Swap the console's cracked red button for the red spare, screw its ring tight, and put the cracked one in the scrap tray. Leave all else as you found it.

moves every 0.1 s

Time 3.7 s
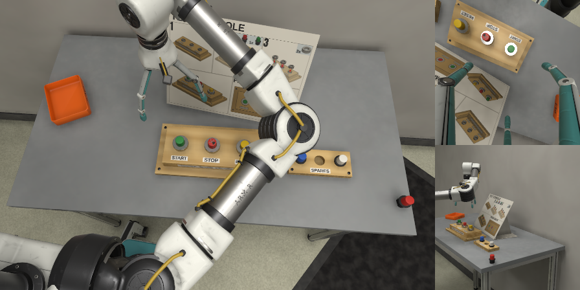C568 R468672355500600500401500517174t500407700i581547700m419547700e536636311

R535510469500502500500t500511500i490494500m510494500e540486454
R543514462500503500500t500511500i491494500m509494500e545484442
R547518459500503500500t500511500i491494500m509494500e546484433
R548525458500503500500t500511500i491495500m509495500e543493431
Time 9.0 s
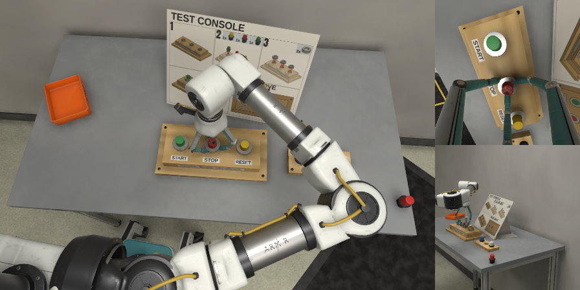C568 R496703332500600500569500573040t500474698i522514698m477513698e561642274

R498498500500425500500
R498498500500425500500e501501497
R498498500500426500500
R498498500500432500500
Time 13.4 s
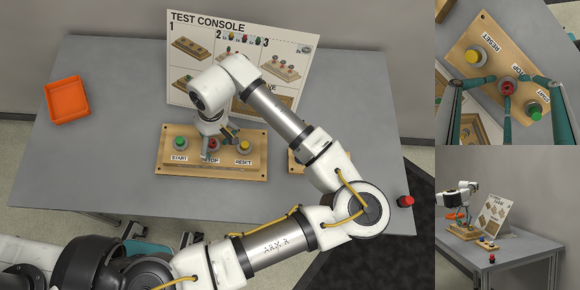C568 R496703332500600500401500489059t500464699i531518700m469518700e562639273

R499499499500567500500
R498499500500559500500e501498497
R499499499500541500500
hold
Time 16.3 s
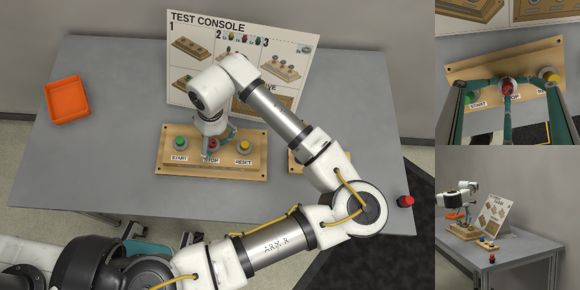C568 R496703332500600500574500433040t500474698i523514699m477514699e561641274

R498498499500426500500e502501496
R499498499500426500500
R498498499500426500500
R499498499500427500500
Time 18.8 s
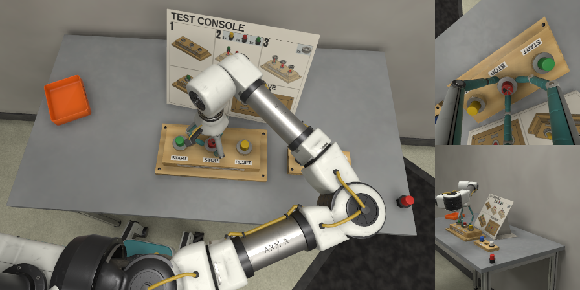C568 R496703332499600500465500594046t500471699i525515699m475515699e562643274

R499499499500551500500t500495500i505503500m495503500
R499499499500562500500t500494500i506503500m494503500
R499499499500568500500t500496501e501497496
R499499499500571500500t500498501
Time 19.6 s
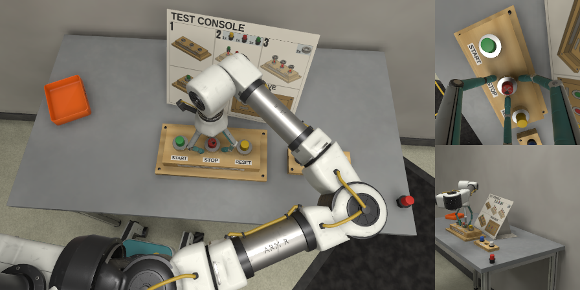C568 R496703332500600500588500548059t500464700i531518699m469518699e562642273

R498499499500574500500
R498498499500574500500
R498498500500573500500
R499499499500573500500e500498498
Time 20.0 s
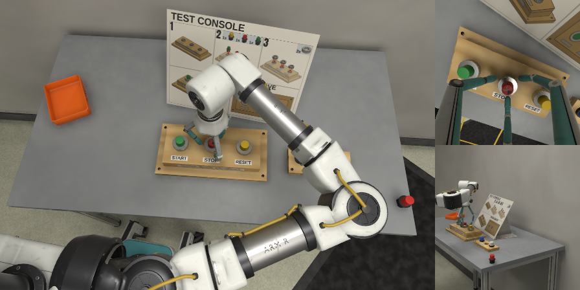C568 R496703332500600500596500472059t500464700i531518699m469518699e562641273

R499499499500573500500
R499499499500573500500
R499499499500573500500
R499498499500573500500e500498498
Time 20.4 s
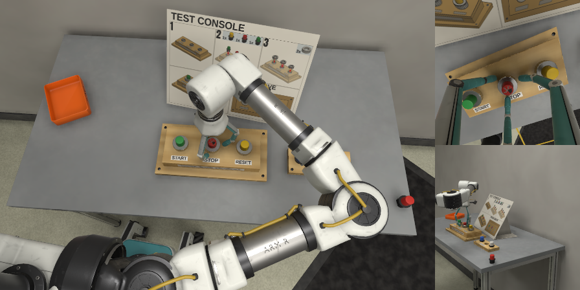C568 R496703332500600500548500412059t500464700i531518699m469518699e562641273

R499498500500574500500
R498498499500574500500
R498499499500574500500
R499499499500573500500e501497496
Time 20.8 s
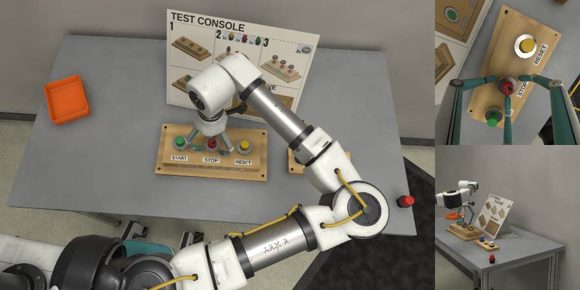C568 R496703332500600500472500404059t500464700i531518699m469518699e562640273

R499499499500573500500
R499499499500573500500
R499499499500573500500
R499499500500573500500
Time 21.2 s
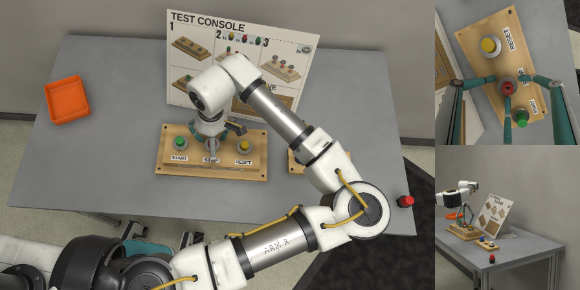C568 R496703332500600500412500452059t500464700i531518699m469518699e562639273

R499499500500573500500e501498497
R498499499500572500500
R498499499500567500500
R498498499499559500500
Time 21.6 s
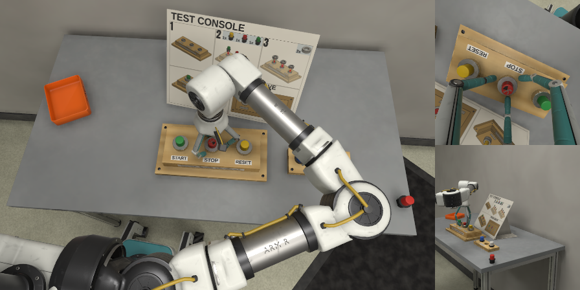C568 R496703332500600500403500525059t500464700i531518699m469518699e562639273

R499498499500541500500
hold
R499499499500510500500
hold
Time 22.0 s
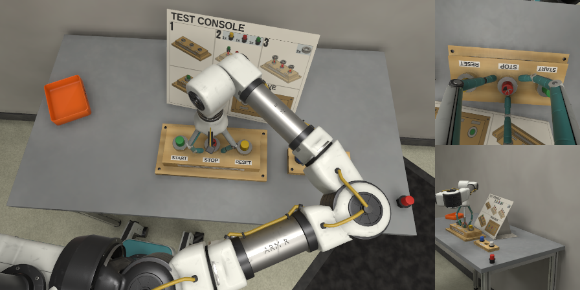C568 R496703332500600500413500550059t500464700i531518699m469518699e562639273

hold
hold
R499499499500498500500t500503500i498499500m502498500
R499499499500497500500t500508500i493496500m507496500
R499499500500494500500t500502500i499499500m501499500
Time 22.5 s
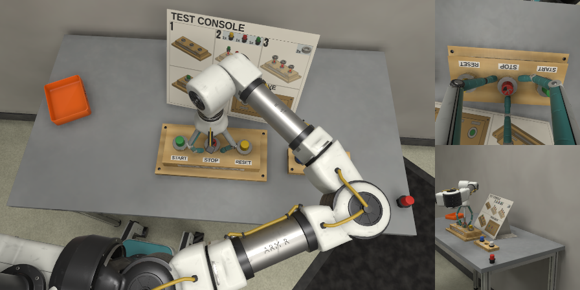C568 R496703332500600500413500549052t500468700i528517699m472516699e562639273

R499499500500491500500t500510497i488493497m512493497
R499499500500479500500t500502500i499499500m501499500
R499499499500465500500t500499501i501501501m499501501
R499498499500449500500t500512497i485490496m515492496e502500496
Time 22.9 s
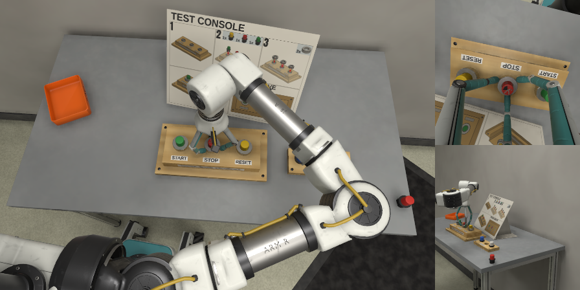C568 R496703332500600500406500533047t500471699i526515699m474515699e562639273

R498498499500438500500t500527491i467480487m533481487
R498498499501432500500t500535486i457474479m543475479
R498498499501429500500t500533488m543476480
R498498499501427500500e501501497
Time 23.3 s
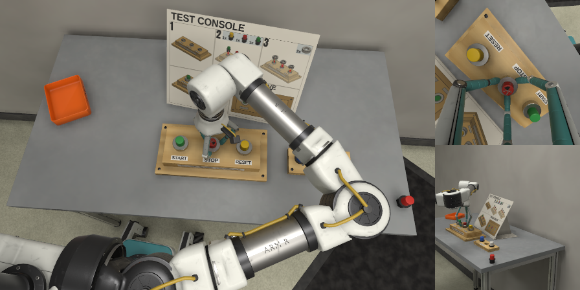C568 R496703332499600500406499466039t500475698i522514698m477513698e562640273

R498498499500426500500i459474480
R498498499500426499500
R498498499500427499500
R498498499501427500500
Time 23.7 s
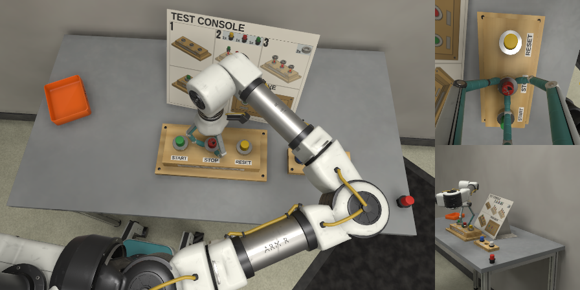C568 R496703332500600500458500409039t500475698i522514698m477513698e562640274

R499498499500427500500e502501496
R499498499500426500500
R499498499500426500500
R499498499501426500500
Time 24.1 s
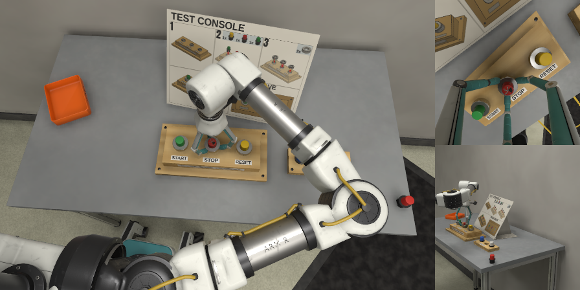C568 R496703332500600499534499406039t500475698i522514698m477513698e561640274

R499498499501427500500e502501495
R499498499501427500500
R499498499500427500500m543477480
R499498499500426500500
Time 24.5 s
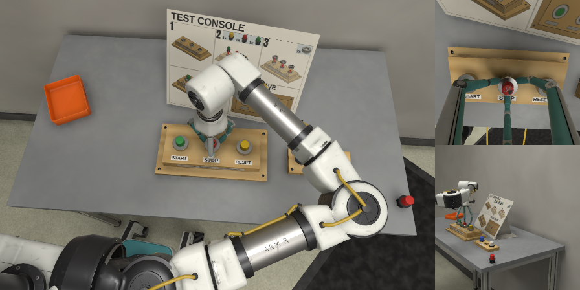C568 R496703332500600500591500458039t500475698i522514698m477513698e562641274

R499498499500426500500
R499498499500426500500e501501497
R500498500500427500500
R499498500500427500500
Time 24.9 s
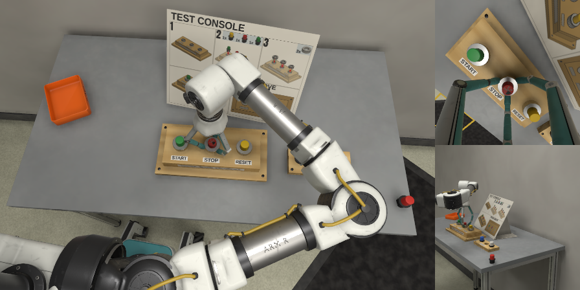C568 R496703332500600500594500535039t500475698i522514698m477513698e562641274

R499498500500427500500
R499498500500427500500e501501497
R499498500500426500500
R499498500500426500500t500532489i459473480m544478480
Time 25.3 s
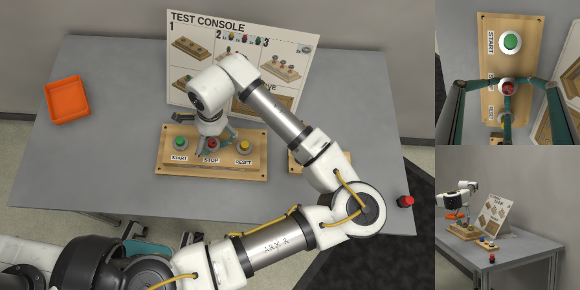C568 R496703332500600500542500591039t500475698i522514698m477513698e562642273

R499498500500427500500
R499498500500433500500
R499498500500442500500e501499497
R498498500500460500500
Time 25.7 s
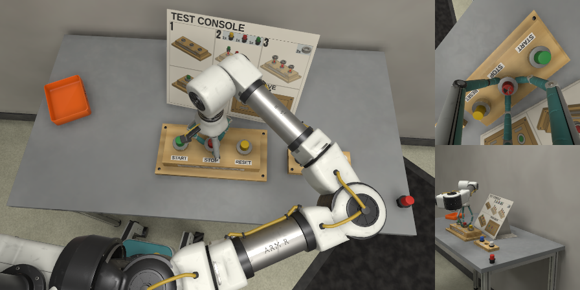C568 R496703332500600500471500596039t500475698i523513698m478514698e562642273

R498498500500477500500
Ri457475480m542477480
hold
hold
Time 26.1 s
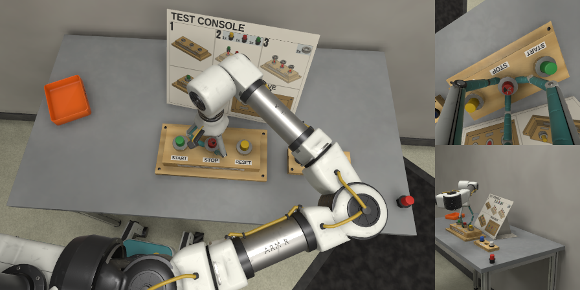C568 R496703332500600500452499588039t500475698i523513699m478514698e562642273

hold
R498498500500501500500t500524492i467481486m533482486
R498498500500503500500t500508498i488493497m512494497
R498498500500506500500t500499500i501500500m500501500
R498498499500510500500t500499500i501501500m499501500
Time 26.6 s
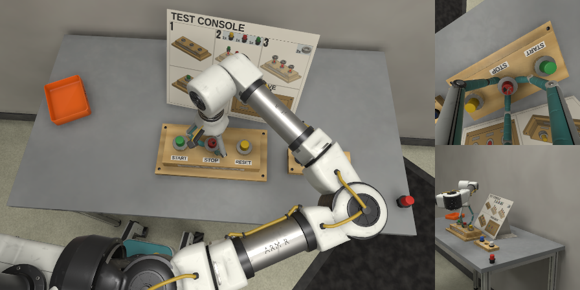C568 R496703332499600500454499589042t500472698i524513699m477514699e562642273

R498498499500522500500t500499500i501502500m499501500
R498498499500535500500t500499500i501502500m498501500
R499499499499551500500t500495500i504503500m494503500
R499499499499562500500t500493500i505503500m493503500
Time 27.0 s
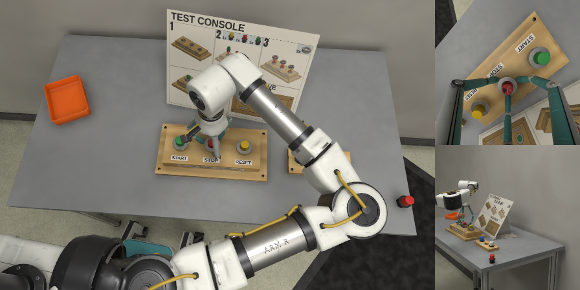C568 R496703332499600500483500599049t500469698i527516699m474516699e562642273

R499499499499569500500t500495501
R499499499500571499500e502498496
R498499499500573499500m499500501
R498499499500573499500
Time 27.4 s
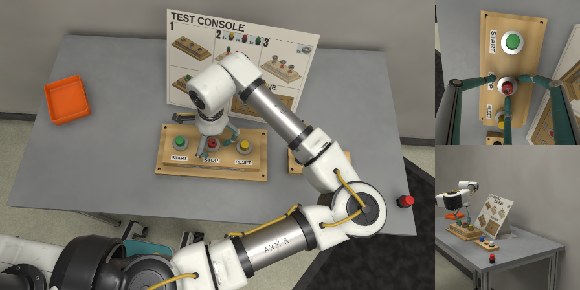C568 R496703332500600500546500589059t500464699i530518699m469518699e562642274

R498499499500573500500
R499498500500573500500i501500501e501498497
R499498499501574500500
R499498499500574500500
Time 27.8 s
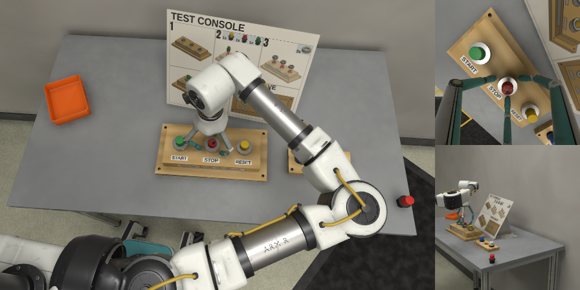C568 R496703332500600500598500521060t500464699i531518700m468518700e561641274

R499499499500574500500
R499499499500573500500e501497496
R499499499500573499500
R499499499500573499500
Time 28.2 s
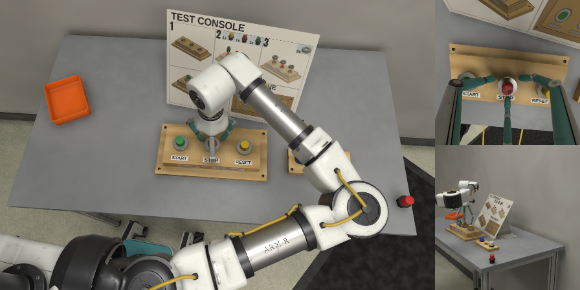C568 R496703332500600500584500445060t500464699i532518700m468518700e562640273

R499499499500574500500
R499499500500574500500
R499499500500574500500
R498498499500573500500e501498497
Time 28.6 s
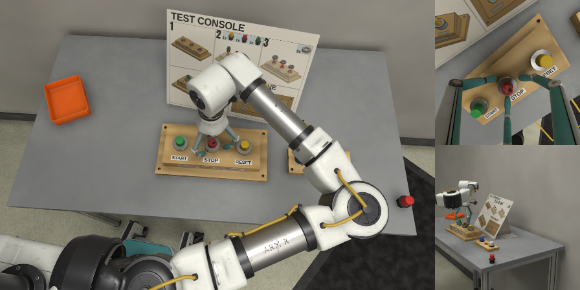C568 R496703332500600500520500402060t500464699i532518700m468518700e562640273

R498499499500573500500
R499498499500573499500
R499499499500574499500
R499499499500574500500e501498496
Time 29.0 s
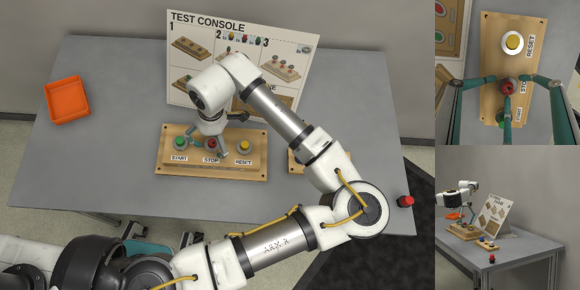C568 R496703332500600500445500417060t500464699i532518700m468518700e562640273

R499499499500574500500
R499499499500573500500
R498499499500573500500
R498499500500572500500e501497497
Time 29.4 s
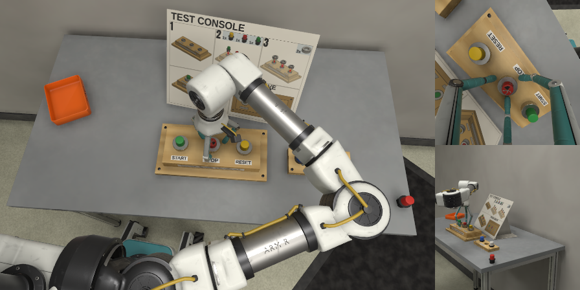C568 R496703332500600500402500480060t500464699i532518700m468518700e562639273

R498498500500567500500
R499498499500559500500
R499499499500541500500
hold
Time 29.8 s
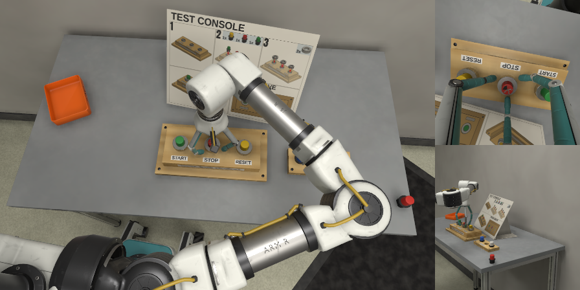C568 R496703332500600500408500539060t500464699i532518700m468518700e562638273

hold
hold
hold
hold
R499498499500499500500t500502501i497499500m503498500
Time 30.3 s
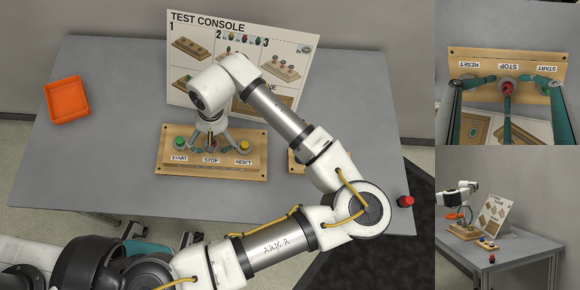C568 R496703332500600500414500551060t500464699i532518700m468518700e562638273

R499498499500497500500t500508501i492496500m508496500
R499498499500495500500t500502500i498499500m502499500
R499499499500491500500t500511497i487492496m513492496
R499499500500479500500t500504500i497498500m502498500
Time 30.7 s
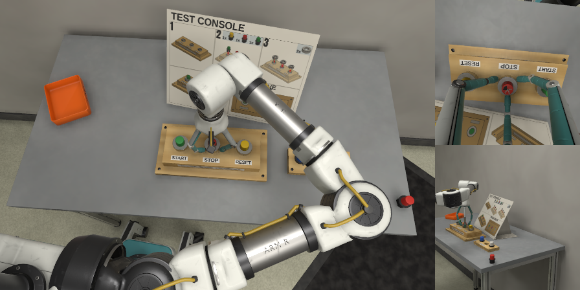C568 R496703332500600500412500547045t500471699i525514699m475514699e562638273

R499499500500465500500t500504500i501500500m499500500
R499498500500449500500t500510497i486491496m515493496
R499499499500438500500t500524492i468481488m532483488e501500497
R498499499500431500500t500534487i456474479m544475480
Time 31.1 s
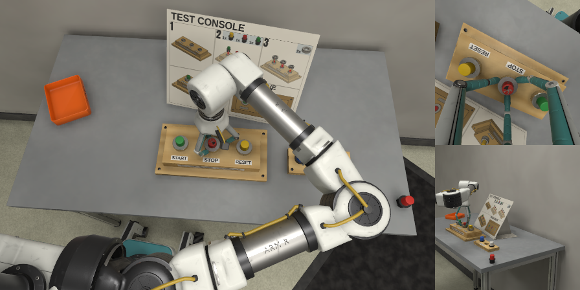C568 R496703332499600500400499503041t500474698i523514699m477513699e562639273

R498498499501428500500m542476480
R498498499501427500500t500532488
R498498499501427500500
R498498499500427499500
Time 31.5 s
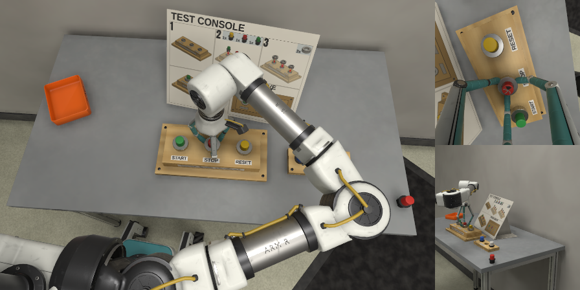C568 R496703332499600500426499433040t500475698i522514699m477513698e562639273

R498498499500427499500e501501499
R498498499500426500500
R499498499500426500500
R499498499501426500500
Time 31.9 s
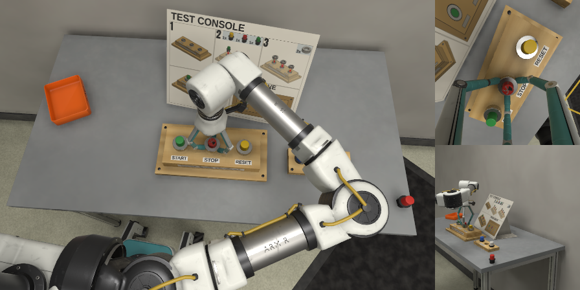C568 R496703332500600499495499400040t500475698i522514699m477513698e561640274

R499498499501427500500e502501495
R499498499501427500500i458473479m543477480
R499498499500427500500
R499498499500427500500
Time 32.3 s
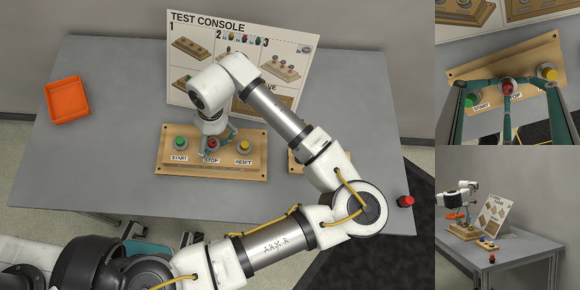C568 R496703332500600500567500426039t500475698i522514699m477513698e561640274

R499498499500426500500
R499498499500426500500e502501496
R499498499500426500500
R500498499500427500500
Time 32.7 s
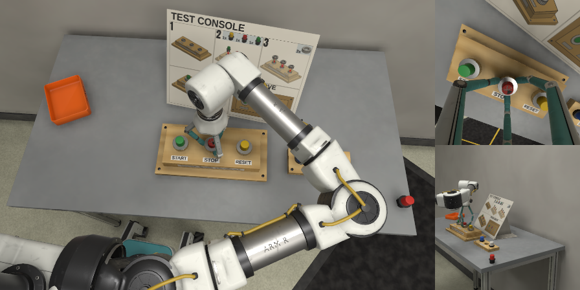C568 R496703332500600500600500495040t500474698i523514699m477513698e561641274

R500498499500427501500
R500498500500427501500m543478480e502502495
R499498500500427501500
R499498500500427500500
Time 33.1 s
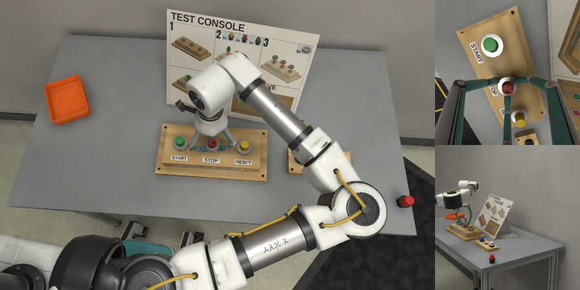C568 R496702332500600500574500567039t500474698i523513699m477513698e562641273

R499498500500426500500
R499498500500426500500e500501499
R499498500500427500500
R499498500500433500500
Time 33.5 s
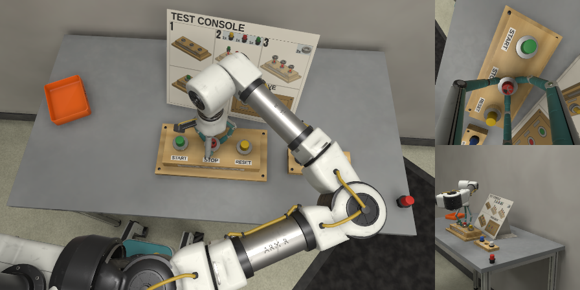C568 R496702332500600500505500600039t500474698i523513699m478513698e562642273

R499498500500442500500
R499498500500459500500
Ri456475479
hold
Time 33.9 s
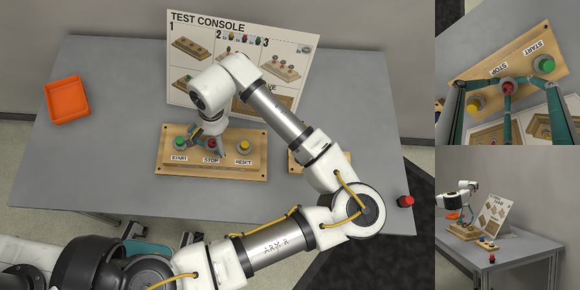C568 R496702332500600500455500590039t500474698i523513699m478513698e562643273

hold
hold
hold
R498498500500502500500t500524492i466481485m532483487
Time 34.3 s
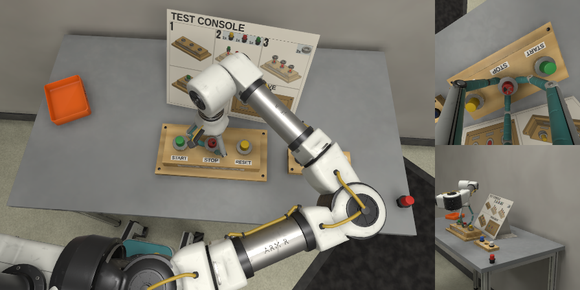C568 R496702332500600500453500588040t500474698i523513699m478513698e562643273

R498498500500503500500t500508498i488493497m511494497
R498498500500506500500t500499500i501500500m499500500
R498498499500509499500t500499500i501501500m499501500
R499498499500521499500t500499500i501502500m499501500
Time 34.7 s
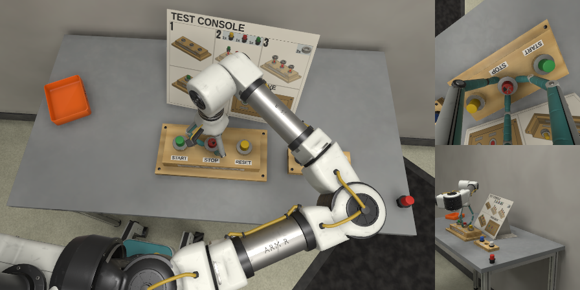C568 R496702332500600500459500591045t500471698i526514699m476515699e562643274

R499499499500535500500t500499500i501502500m498501500e501497496
R499499499500552500500t500495500i505503500m494503500
R499499499500564500500t500493500i505503500
R498499499500571500500t500494501
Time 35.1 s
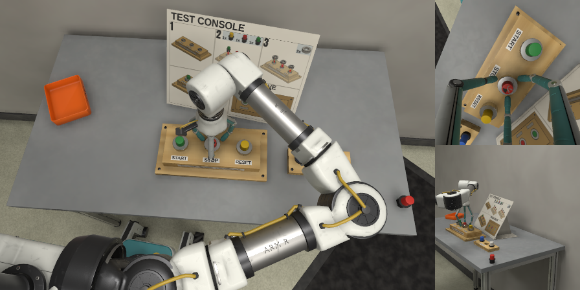C568 R496702332500600500511500599056t500465698i530517699m471517699e562642273

R498499499500574500500t500498501m498501500e501498497
R499499499500575500500m499500501
R499499499500576500500
R499498499500576500500
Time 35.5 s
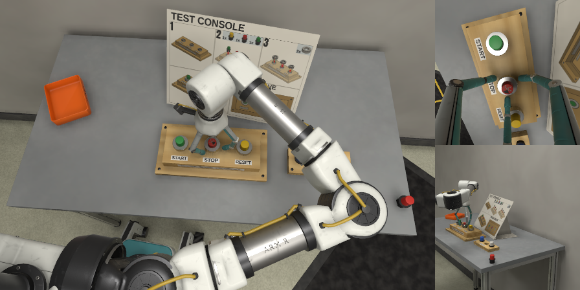C568 R496702332500600500579500561058t500464699i531518699m469518700e562641274

R499498499500576500500
R498498499500576500500e501499497
R498499499500576500500
R499499499500576500500
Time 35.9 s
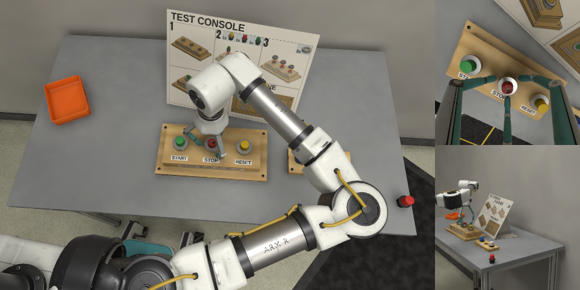C568 R496702332500600500599500484058t500464699i531518699m469518700e562641273

R499499499500576500500e501497496
R499499499500576500500
R499499500500575499500
R499499499500569499500
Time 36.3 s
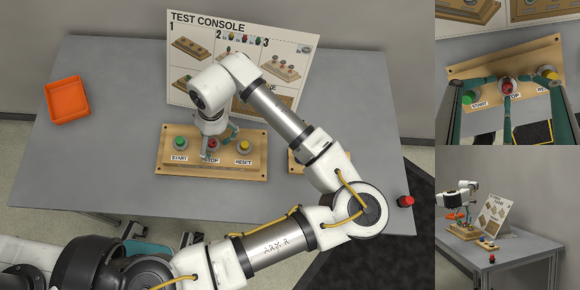C568 R496702332500600500557500418058t500464699i531518699m469518700e562640273

R499499500500560499500
R498498499500541500500
R498498499500523500500
hold
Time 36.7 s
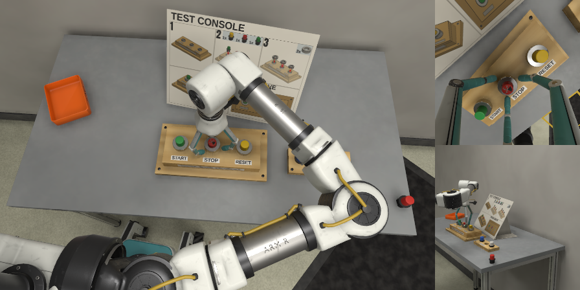C568 R496702332500600500518500402058t500464699i531518699m469518700e562640273

R499499499
hold
hold
R499499499500499500500t500502500i498499500m503498500
R499499499500497500500t500508500i493496500m508496500
